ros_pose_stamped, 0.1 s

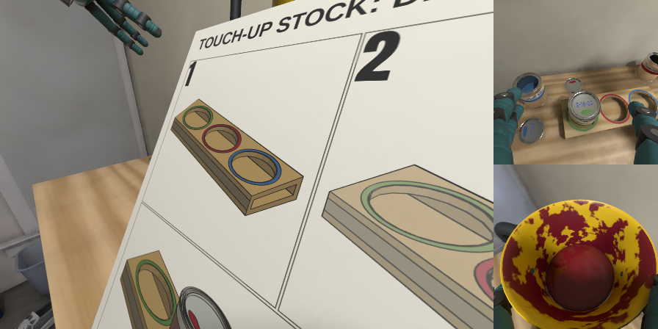R 493 98 345, 53 54 -65, 64 -76 -12, 115, tips 0 -61 147, 12 76 144, -12 65 147. L 476 430 314, 72 -33 -61, -43 -91 0, 126, tips 0 75 145, 12 -74 147, -12 -74 147. Base. Head 28 22. Camera 190 44 214, 82 44 -37, 47 -88 0
right_pose: {position: {x: 0.4926, y: 0.0979, z: 0.3454}, orientation: {x: -0.863, y: -0.287, z: -0.369, w: 0.191}}
right_gripper: {position: 0.1150}
right_thumb: {thumb_x: 0.0000, thumb_y: -0.0615, thumb_z: 0.1467}
right_index: {index_x: 0.0115, index_y: 0.0764, index_z: 0.1442}
right_middle: {middle_x: -0.0115, middle_y: 0.0647, middle_z: 0.1466}
left_pose: {position: {x: 0.4764, y: 0.4301, z: 0.3137}, orientation: {x: 0.876, y: -0.196, z: 0.430, w: 0.095}}
left_gripper: {position: 0.1261}
left_thumb: {thumb_x: 0.0000, thumb_y: 0.0751, thumb_z: 0.1455}
left_index: {index_x: 0.0115, index_y: -0.0741, index_z: 0.1465}
left_middle: {middle_x: -0.0115, middle_y: -0.0741, middle_z: 0.1465}
base: {forward: 0.0000, left: 0.0000, turn_left: 0.000}
head: {pan: 0.490, tilt: 0.384}

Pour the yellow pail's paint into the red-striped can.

right_pose: {position: {x: 0.4920, y: 0.0975, z: 0.3469}, orientation: {x: -0.863, y: -0.286, z: -0.370, w: 0.191}}
right_gripper: {position: 0.1003}
right_thumb: {thumb_x: 0.0000, thumb_y: -0.0295, thumb_z: 0.1467}
right_index: {index_x: 0.0115, index_y: 0.0723, index_z: 0.1464}
right_middle: {middle_x: -0.0115, middle_y: 0.0277, middle_z: 0.1476}
left_pose: {position: {x: 0.4758, y: 0.4298, z: 0.3141}, orientation: {x: 0.876, y: -0.196, z: 0.430, w: 0.095}}
